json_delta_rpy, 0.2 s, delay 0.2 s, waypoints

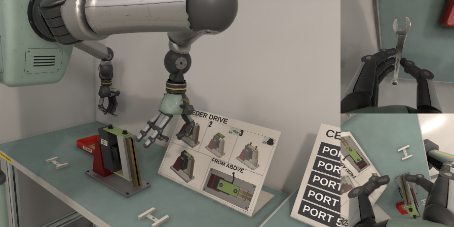R 332 -348 263, 0 0 -100, -96 26 0, 30, tips 0 -25 129, 23 99 132, 0 23 131, -23 102 129. L 638 434 117, 4 0 -100, -100 -5 -4, 8, tips 0 15 145, 23 -10 146, 0 -11 147, -23 -12 147. Base. Camera -307 -938 598, 70 66 -28, 70 -71 6

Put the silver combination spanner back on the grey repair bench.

{"right": {"position": {"x": -0.3, "y": -0.7, "z": -0.3}, "rotation": {"roll": 0.2, "pitch": 0.0, "yaw": -0.3}, "thumb": {"thumb_x": 0.0, "thumb_y": 0.0, "thumb_z": 0.1}, "index": {"index_x": 0.0, "index_y": 3.7, "index_z": -3.6}, "middle": {"middle_x": 0.0, "middle_y": 0.1, "middle_z": -0.1}, "ring": {"ring_x": 0.0, "ring_y": 0.1, "ring_z": 0.2}}, "left": {"position": {"x": 4.3, "y": 7.0, "z": -2.0}, "rotation": {"roll": 0.1, "pitch": -0.5, "yaw": 1.0}, "grip": 0.00, "thumb": {"thumb_x": 0.0, "thumb_y": -18.0, "thumb_z": -8.0}, "index": {"index_x": 0.0, "index_y": 10.4, "index_z": -4.6}, "middle": {"middle_x": 0.0, "middle_y": 8.3, "middle_z": -3.2}, "ring": {"ring_x": 0.0, "ring_y": 7.6, "ring_z": -3.0}}, "base": {"forward": 0.5, "left": 0.1, "turn_left": 0.0}}
